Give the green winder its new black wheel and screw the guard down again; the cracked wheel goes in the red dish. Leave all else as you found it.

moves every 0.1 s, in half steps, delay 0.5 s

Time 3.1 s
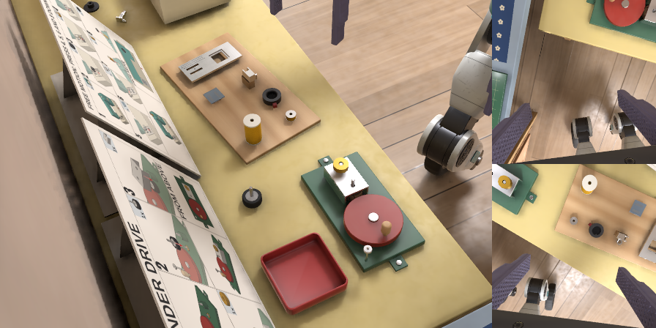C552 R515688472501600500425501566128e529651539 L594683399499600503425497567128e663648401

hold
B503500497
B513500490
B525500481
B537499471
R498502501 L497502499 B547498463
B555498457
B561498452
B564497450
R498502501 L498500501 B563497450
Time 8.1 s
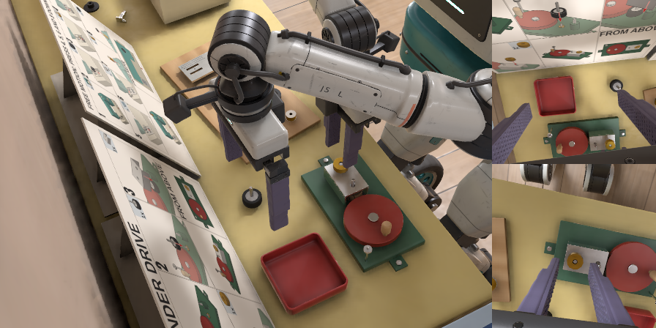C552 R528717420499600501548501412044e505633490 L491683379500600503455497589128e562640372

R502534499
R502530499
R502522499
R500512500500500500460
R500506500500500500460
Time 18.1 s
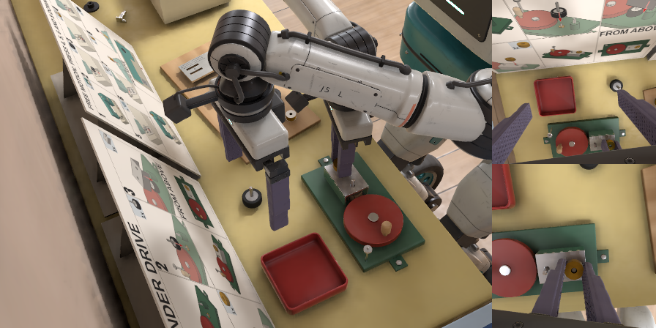C552 R527725420501600500459500591025e499651489 L491683379500600503455497589128e562640372

R501500497500434500511
hold
hold
hold
hold
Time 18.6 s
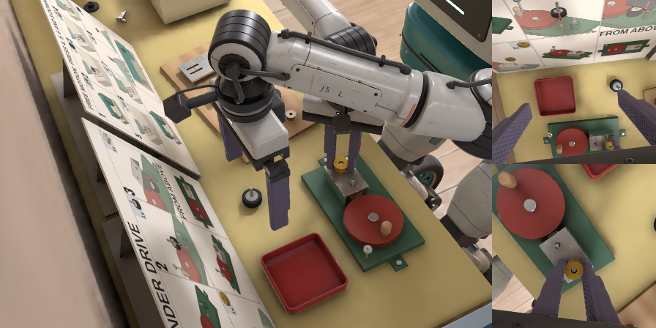C552 R527725419500600501401500513025e499654489 L491683379500600503455497589128e562640372

hold
hold
R498500501500546500500
R498500501500592500500
R500500500500610500500e501486502
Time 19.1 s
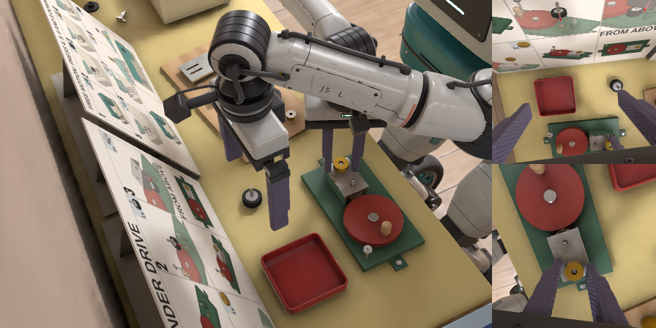C552 R527725419500600501400500503036e499654489 L491683379500600503455497589128e562640372

R502500499500612500500
R502500499499612498500
R500500500499612498500
R498500501500612500500
R500500500500610500500e503486501
R500500500500610500500
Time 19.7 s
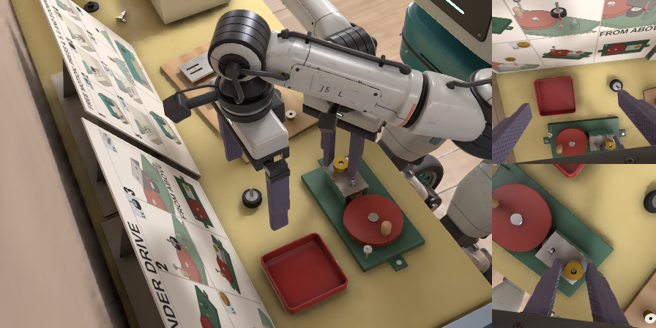C552 R527725419500600500429500571036e499652489 L491683379500600503455497589128e562640372

R500500500500612500500
R502500499499612498500
R500500500500610500500e504482500
R498500501500610500500
R500500500500612500500
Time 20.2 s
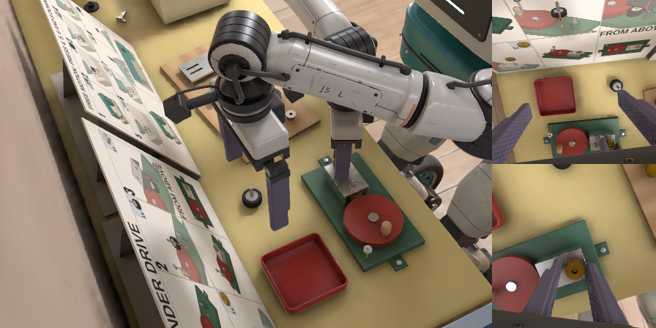C552 R527725420500600499526501597036e500649489 L491683379500600503455497589128e562640372

R500500500500612500500
R500498500500612500500
R500498500500612500500
R500500500500610500500e509476499
R500500500500610500500
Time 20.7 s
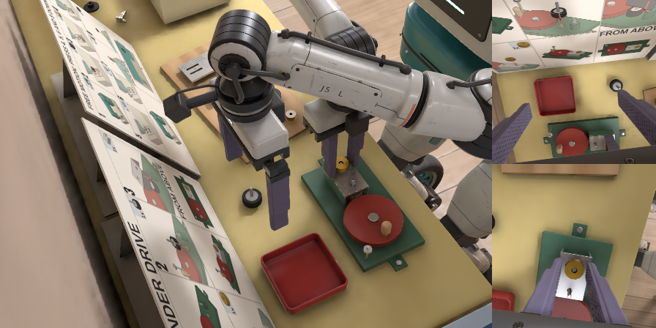C552 R528725420500600499593500536036e501645489 L491683379500600503455497589128e562640372

R500500500500612500500
R500500500500612500500
R501500502500610500500
R501500502500610500500
R500500500500612500500
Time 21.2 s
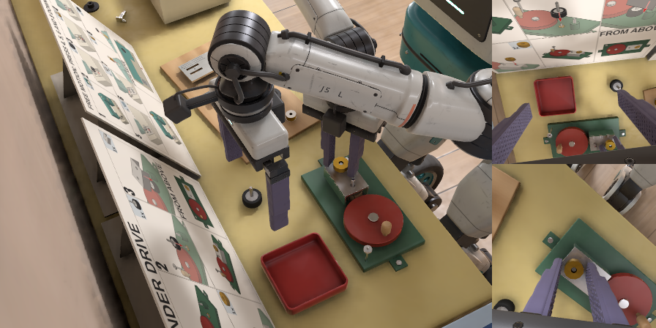C552 R528725420499600500578501437036e502641488 L491683379500600503455497589128e562640372

R500500500500612500500
R499500498500604500500
R500500500502564499500
R500500500502522499500
hold
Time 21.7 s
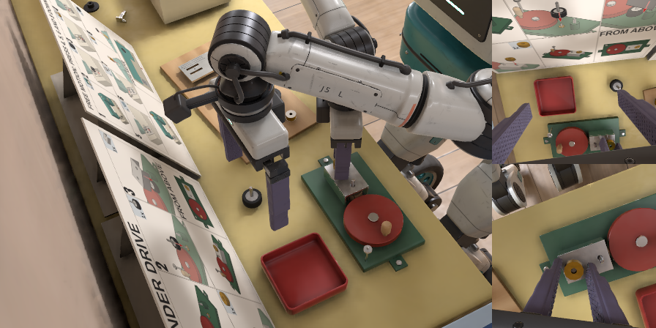C552 R528725419500600501474500403036e505634488 L491683379500600503455497589128e562640372

R500500500500500500464
hold
hold
hold
hold
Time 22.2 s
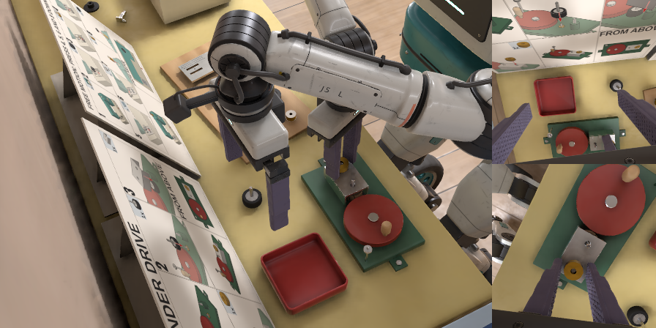C552 R528725419500600501431501428036e507631487 L491683379500600503455497589128e562640372

hold
R499500498498492501500
R499500498498454501500
R499500498498412501500
R499500498498392501500
R499500498498388501500
R499500498498388501500
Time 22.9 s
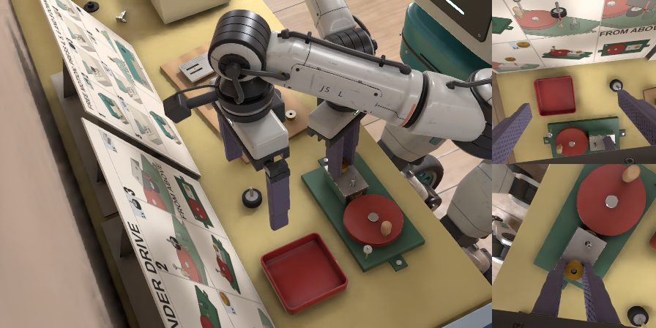C552 R528725419500600501431501427025e507631487 L491683379500600503455497589128e562640372

R499500498500390500500e492516503
R499498498500390500500
R499498498499388498500
R499498498499388498500
R499498498500388500500
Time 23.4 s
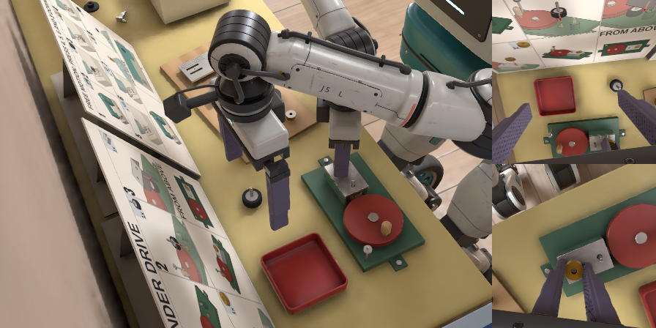C552 R528725419499600501510501401025e504637488 L491683379500600503455497589128e562640372

R501498497499388498500
R501498497499390498500
R501498497499390498500
R501500497499388498500e495510503
R501500497499388498500
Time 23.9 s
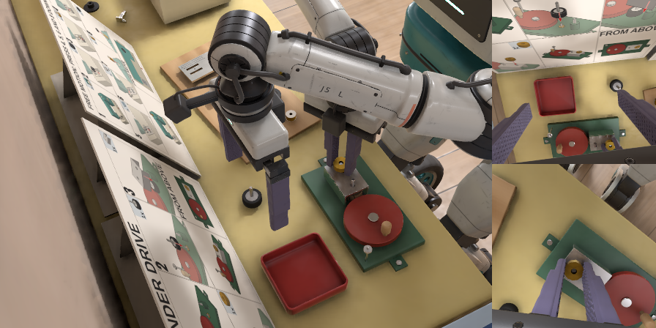C552 R528725420499600500586501450025e502641488 L491683379500600503455497589128e562640372

R501500497499388498500
R501500497499388498500
R501500497500388500500
R501500497500390500500
R501500497500390500500
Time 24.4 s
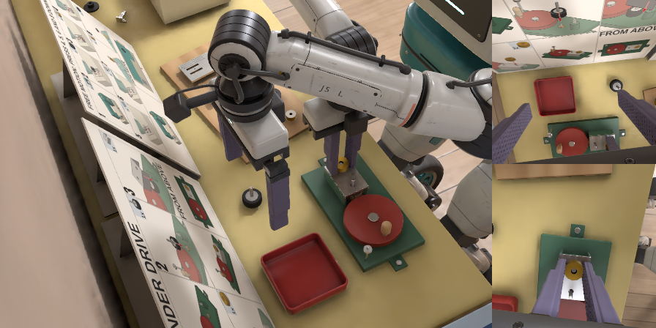C552 R528725420499600499581501559025e500646489 L491683379500600503455497589128e562640372

R500500500500388500500
R500500500500388500500
R500500500500388500500
R500500500500388500500
R500500500500388500500
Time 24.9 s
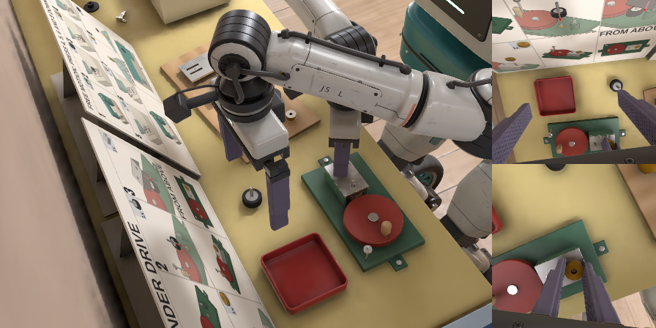C552 R527725420500600499490501600025e499650489 L491683379500600503455497589128e562640372

R500500500500396500515
R500500500500436500511
R500500500500476500500
hold
hold
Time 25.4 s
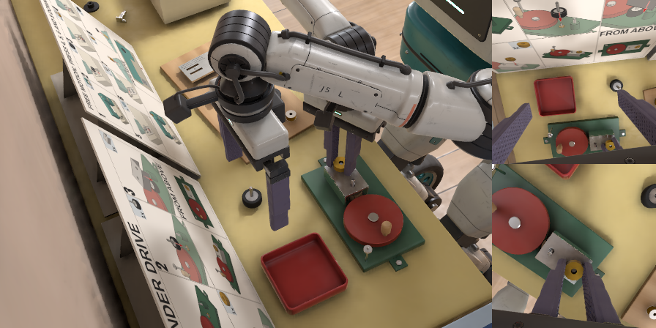C552 R527725419501600500409501541025e499654489 L491683379500600503455497589128e563640372

hold
hold
hold
hold
R500500500500548500500e502490499
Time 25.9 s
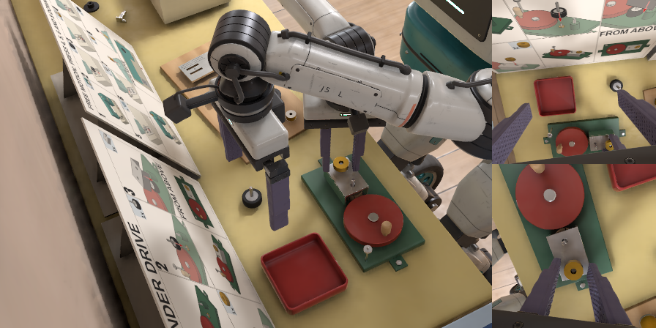C552 R527725419501600500400501502037e498655489 L491683379500600503455497589128e562640372

R500500500500594500500
R500498500500610500500
R500500500500610500500
R500500500502612499500
R500500500500612500500
R500500500500612500500e503484501
R501500502500610500500
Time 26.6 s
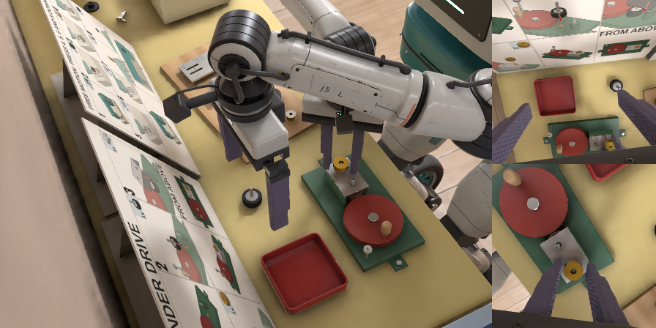C552 R527725419501600500411501545036e499653489 L491683379500600503455497589128e562640372

R500498500500610500500
R500500500500612500500
R500500500499612498500
R500500500499612498500
R499500498500612500500
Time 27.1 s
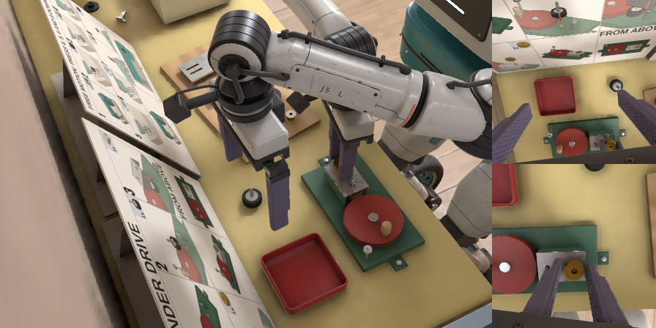C552 R527725420500600500484500599036e499650489 L491683379500600503455497589128e562640372

R500500500501610502500e508478497
R500500500500610500500
R500500500500612500500
R500500500500612500500 L500500500
R500500500500610500500
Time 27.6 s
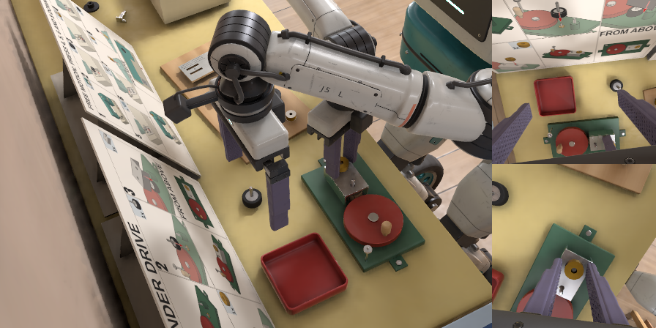C552 R528725420500600499584500554036e500646489 L491683379500600503455497589128e562640372

R500500500500610500500
R500500500500612500500
R500498500501612502500e512472497
R500498500500610500500
R499500498500610500500
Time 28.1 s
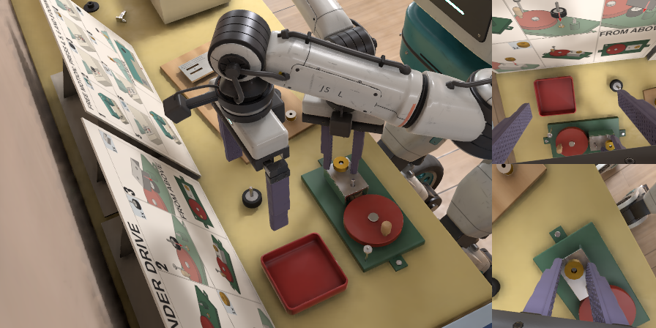C552 R528725420499600500589500455036e502641489 L491683379500600503455497589128e562640372

R498502501500612500500
R500500500500612500500
R501498502500604500500
R500500500500564500500
R500500500500522500500
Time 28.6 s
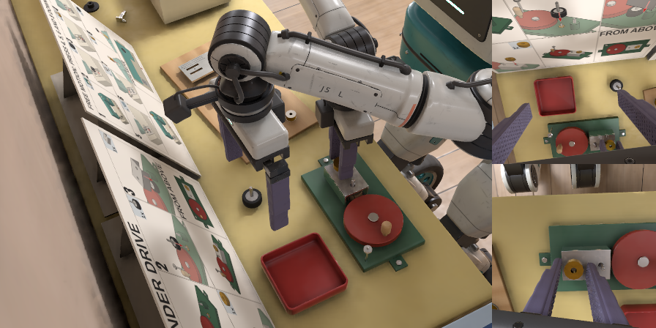C552 R528725419500600500506501400036e505635488 L491683379500600503455497589128e563640372

R500500500
R500500500500500500464
hold
hold
hold
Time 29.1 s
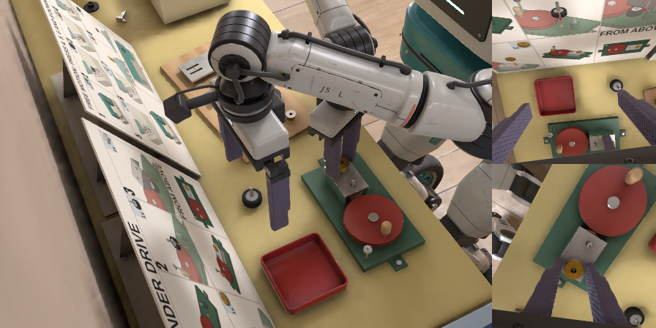C552 R528725419500600501431500427036e507631487 L491683379500600503455497589128e563640372

R499500498500492500500
R499500498500454500500
R500500500500412500500
R499500498500392500500
R499500498500388500500
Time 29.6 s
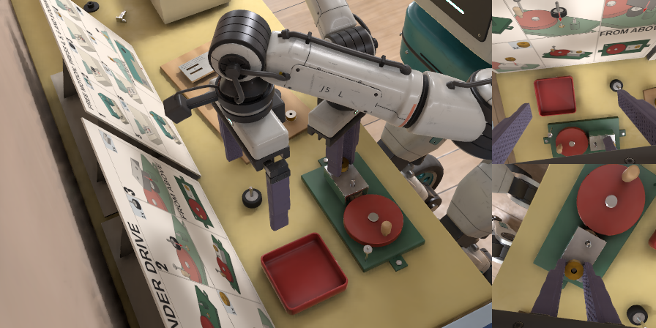C552 R528725419500600501431501428026e507631487 L491683379500600503455497589128e563640372

R499500498500388500500
R499500498500390500500
R499500498500390500500
R501500497500388500500e494514502
R501500497500388500500
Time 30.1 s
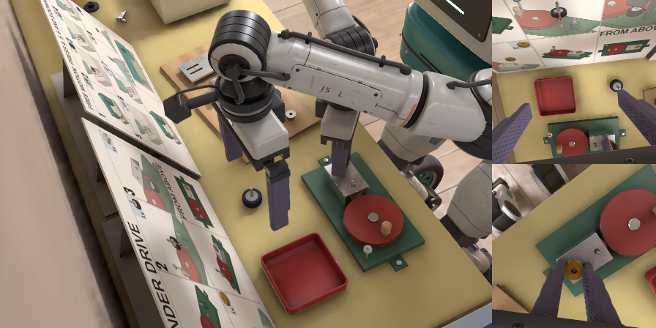C552 R528725419499600501489501401026e504636488 L491683379500600503455497589128e563640372

R499500498500388500500
R499500498499388498500
R499500498500388500500
R499500498500390500500
R499500498499390498500
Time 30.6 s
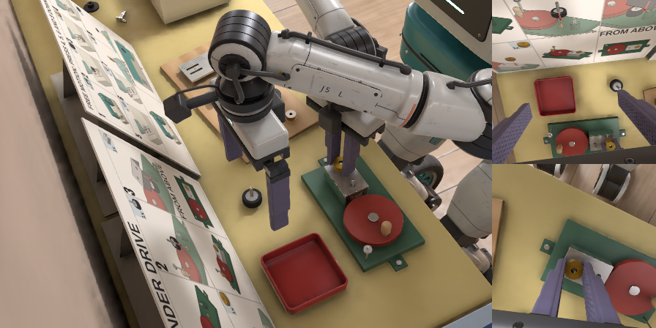C552 R528725420499600500581501441025e502641488 L491683379500600503455497589128e563640372

R500500500499388498500
R500500500500388500500
R500500500500388500500
R499500498500388500500
R499500498500388500500e498506501
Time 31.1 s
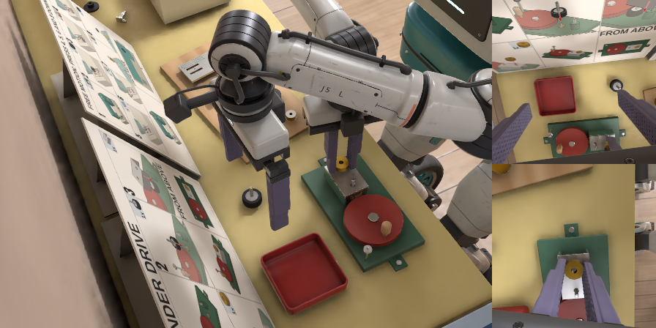C552 R528725420499600499592501540025e500646489 L491683379500600503455497589128e563640372

R499500498500390500500
R499500498500390500500
R499500498500388500500
R499500498500388500500
R499500498500388500500
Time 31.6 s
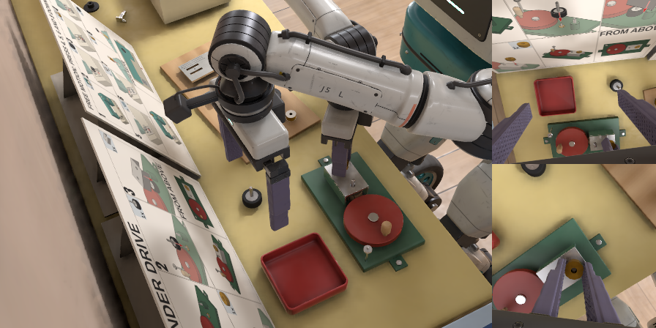C552 R527725420501600499510501599025e499650489 L491683379500600503455497589128e563640372

R498500497500388500500
R498500497500396500514
R498500497500436500511
R498500497500478500500
hold
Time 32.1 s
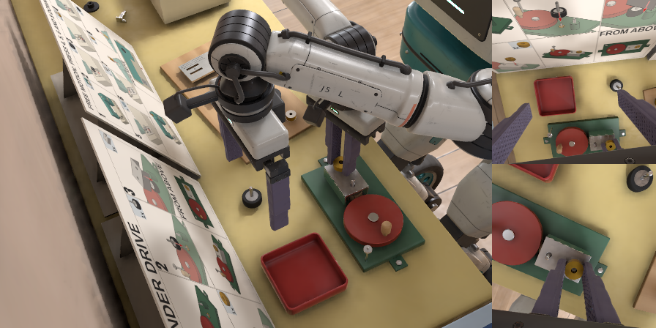C552 R527725420501600500426501567025e499652489 L491683379500600503455497589128e563640372

R502500499500500500500
hold
hold
hold
hold
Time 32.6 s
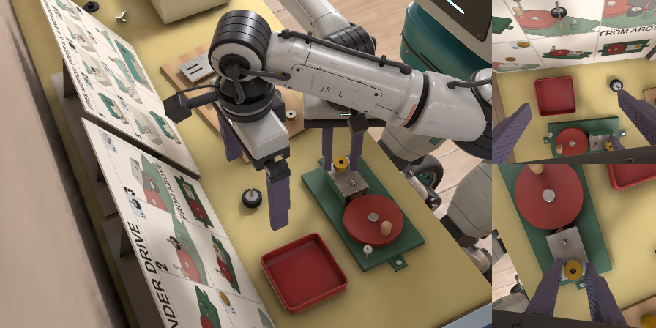C552 R527725419501600501400501503036e499654489 L491683379500600503455497589128e563640372

hold
R501500502
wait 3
R500500500500546500500
R500500500500592500500
R500500500500610500500e500484504
